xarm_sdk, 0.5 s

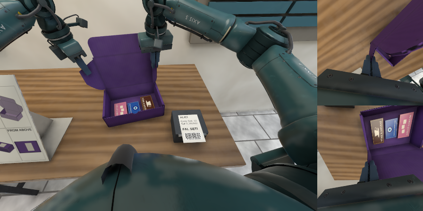R 541 -115 980, 17 1 -99, -7 100 0, 2. L 559 152 979, 10 -12 -99, -84 -54 -3, 2. Base. Head -14 49. Camera 105 -19 1229, 64 -16 -75, -25 -97 0
right.set_servo_cartesian([541.1, -114.6, 979.5, -179.9, 9.9, -176.1])
right.set_gripper_position(17)
left.set_servo_cartesian([558.8, 152.1, 979.3, -178.5, -8.8, -57.8])
left.set_gripper_position(18)
base.move(0.0, 0.0, 0.0)
head.move(-14.4, 48.8)

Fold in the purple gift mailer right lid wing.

right.set_servo_cartesian([537.4, -111.8, 977.7, -179.8, 11.3, -179.3])
right.set_gripper_position(0)
left.set_servo_cartesian([544.8, 141.6, 978.5, -178.2, -11.0, -36.5])
left.set_gripper_position(2)
base.move(-0.1, 0.2, 0.0)
